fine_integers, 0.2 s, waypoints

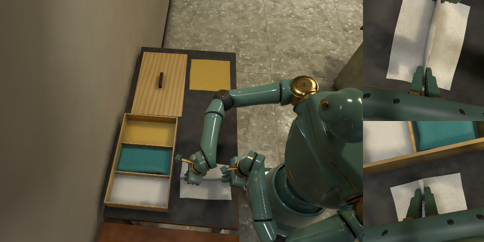R 613 -87 840, 30 -9 -95, -29 -96 0, 7. L 459 -42 841, 37 -11 -92, -29 -96 0, 6. Base. Camera 725 285 1958, -12 -50 -86, -97 23 0
61317,-8730,84028,30227,-4475,4881,728,45860,-4250,84096,29929,-4395,5946,604,0,0,0

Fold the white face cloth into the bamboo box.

61317,-8730,87028,30261,-4475,4804,657,45860,-4250,87096,29960,-4390,5867,726,-56,58,-4
